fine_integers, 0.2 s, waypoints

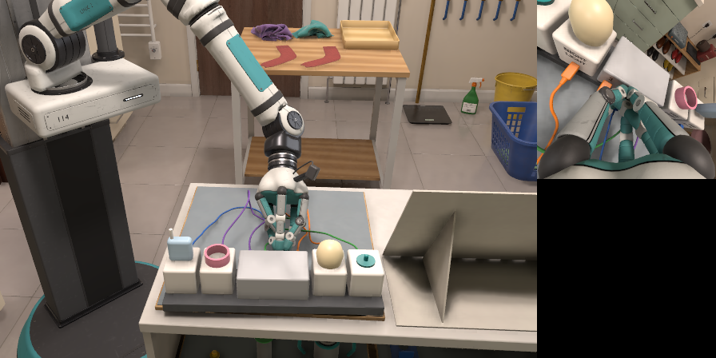R 740 114 935, 57 -55 -61, -79 -56 -25, 7, tips 0 -9 149, 7 1 150, -12 -11 136, -5 7 148, -17 -2 147. Base. Camera 1299 -414 1560, -64 56 -53, 67 75 0
73988,11450,93545,22744,-13641,12765,707,0,-920,14883,709,115,15016,-1201,-1141,13619,-528,708,14825,-1737,-225,14748,0,0,0

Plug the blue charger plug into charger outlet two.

74053,11430,93480,22865,-13670,12559,149,0,1079,13586,-1835,615,13215,-1002,-1341,13569,819,-1090,13141,613,175,13248,13,6,-1
